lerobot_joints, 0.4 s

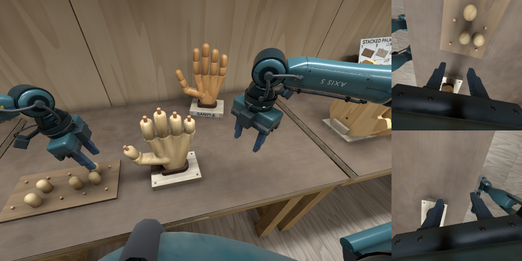R joints 91 59 -89 118 -88 91 -57, 399 -239 201, 0 0 -100, -91 -42 0, 56. L joints 102 45 -115 96 -74 65 133, 485 200 148, -1 -19 -98, 100 -2 0, 46. Torso joints 473. Base. Camera 109 -19 556, 70 -17 -69, -24 -97 0
{"right_j1.pos": 91.2, "right_j2.pos": 59.2, "right_j3.pos": -89.4, "right_j4.pos": 117.6, "right_j5.pos": -88.5, "right_j6.pos": 91.1, "right_j7.pos": -56.7, "right_grip.pos": 51, "left_j1.pos": 102.1, "left_j2.pos": 45.4, "left_j3.pos": -115.3, "left_j4.pos": 95.8, "left_j5.pos": -74.4, "left_j6.pos": 65.2, "left_j7.pos": 133.4, "left_grip.pos": 41, "t1.pos": 473.4, "forward.pos": 0.0, "left.pos": 0.0, "turn_left.pos": 0.0}

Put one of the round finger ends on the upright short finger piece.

{"right_j1.pos": 91.1, "right_j2.pos": 59.3, "right_j3.pos": -89.4, "right_j4.pos": 117.6, "right_j5.pos": -88.6, "right_j6.pos": 91.1, "right_j7.pos": -56.8, "right_grip.pos": 51, "left_j1.pos": 100.7, "left_j2.pos": 48.3, "left_j3.pos": -120.6, "left_j4.pos": 92.6, "left_j5.pos": -82.1, "left_j6.pos": 66.3, "left_j7.pos": 129.7, "left_grip.pos": 41, "t1.pos": 474.2, "forward.pos": 0.1, "left.pos": 0.2, "turn_left.pos": 0.0}
